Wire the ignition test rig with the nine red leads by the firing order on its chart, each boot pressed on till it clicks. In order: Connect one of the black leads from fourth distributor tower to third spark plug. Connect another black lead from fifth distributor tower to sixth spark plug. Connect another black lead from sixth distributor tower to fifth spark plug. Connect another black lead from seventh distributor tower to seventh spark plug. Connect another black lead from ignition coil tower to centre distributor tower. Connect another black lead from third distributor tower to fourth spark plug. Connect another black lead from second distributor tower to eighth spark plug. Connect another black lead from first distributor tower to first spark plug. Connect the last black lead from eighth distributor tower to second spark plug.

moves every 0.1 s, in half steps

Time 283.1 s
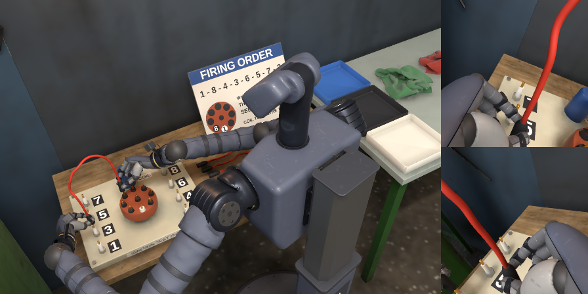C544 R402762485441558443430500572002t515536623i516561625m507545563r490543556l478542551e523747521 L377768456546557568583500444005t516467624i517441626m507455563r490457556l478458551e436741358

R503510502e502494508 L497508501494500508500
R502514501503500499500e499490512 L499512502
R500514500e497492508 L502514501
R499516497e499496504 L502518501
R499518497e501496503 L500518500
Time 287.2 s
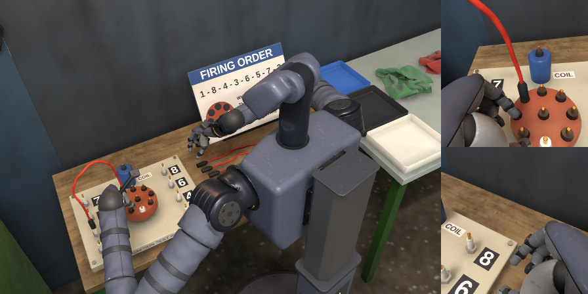C544 R462769527463589474442499581016t515525624i515569625m506543574r490541566l478540559e565723557 L411762468527592530574500432016t515475624i516431625m507457574r490460566l479460559e434738358

R574506547518506473500e537466513 L551492560482506517500e435486565
R570504546517506475500e534468510 L547492560483506518500e444502581
R572504550518506473500e535468509 L549496564483508518500
R579506555517506471500e539470507 L555498570481508518500
R585510556517508471500e543474504 L557502576480510520500
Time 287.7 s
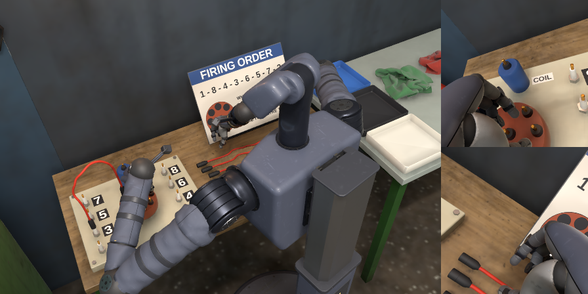C544 R484771541485599491447500585016t515525624i515569625m506543574r490541566l478540559e576714559 L424761485512599512569500428016t515475624i516431625m507457574r490460566l479461559e420743384

R589512554517506471500e545476501 L555506580480510523500
R592514554516506472500e552480498 L555514577480510523500
R593516552516504472500e555482496 L556518571481510521500
R593516552515504474500e558486493 L556522568481510521500
R592514554514504476500e560486489 L554524567483510522500
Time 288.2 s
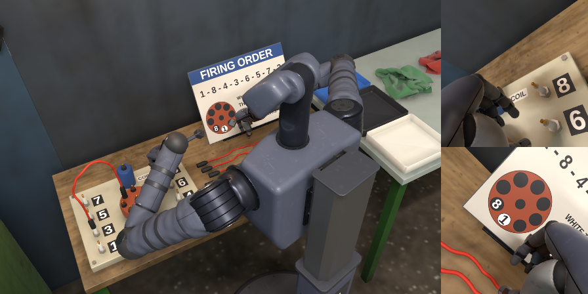C544 R510775556510599506451500587016t515525624i515569625m506543574r490541566l478540559e591709558 L438766504491599493562500422016t515475624i516431625m507457574r490460566l479461559e423751420

R590514552513502477500e558488485 L553526564486510522500
R588516551512502479500e557490483 L551526560486510522500
R588518551512502479500e558490481 L549528556486508522500
R589520554512502479500 L547530555486508522500
R588522556510502481500 L546534557486510522500
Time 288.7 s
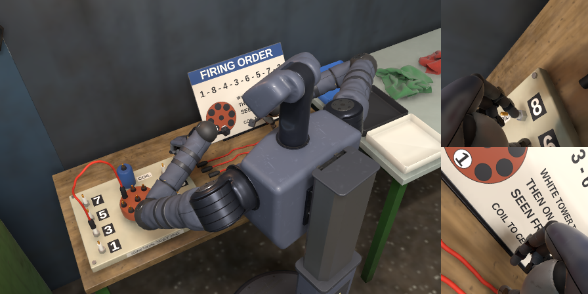C544 R535779572530594516453500588016t515525624i515569625m506543574r490541566l478540559e607706553 L451773520470593480556500417016t515475624i516431625m507457574r490460566l479461559e432750444

R588522556509502482500 L543536558487510520500
R587522557510502481500 L540538555488510521500
R585522556510502481500 L540540553488510521500
R584524551508502484500 L537540549490510519500
R578526545507502486500 L535540545491508518500e548490546
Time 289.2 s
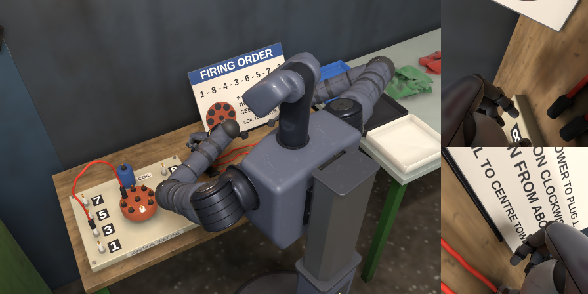C544 R559786587545586523454500589016t515525624i515569625m506543574r490541566l478540559e619706547 L461784534451583473548500412016t515475624i516431625m507457574r490460566l479461559e446749461

R568524535506500487500 L532536538492508516500e539482543
R554522526507500490500 L524530528494506513500e529480536
R539520517504500493500 L517526518497504508500e522488522
R523518508502500497500 L511520512499502504500
R509510504 L506510506
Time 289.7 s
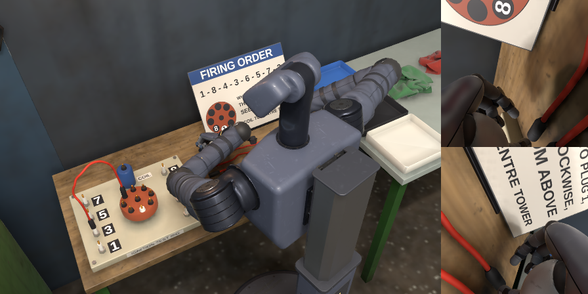C544 R571791592551582526454500589016t515525624i515569625m506543574r490541566l478540559e624706544 L466791540442576471545500411016t515475624i516431625m507457574r490460566l479461559e454745469

L502504501
hold
hold
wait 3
R498498499
R497498501
